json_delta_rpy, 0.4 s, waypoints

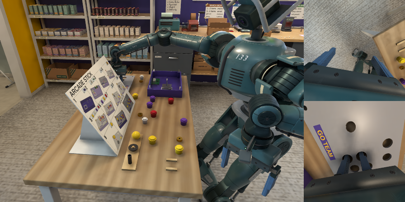R 560 -471 25, -1 0 -100, 94 -33 -1, 30. L 308 409 119, 0 0 -100, 42 -91 0, 110. Base. Camera 646 730 572, -21 -85 -49, -97 25 0

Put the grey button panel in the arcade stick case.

{"right": {"position": {"x": 0.1, "y": -0.7, "z": 0.2}, "rotation": {"roll": 0.0, "pitch": -0.1, "yaw": 0.0}, "grip": 0.02}, "left": {"position": {"x": -0.1, "y": 0.1, "z": 0.0}}}
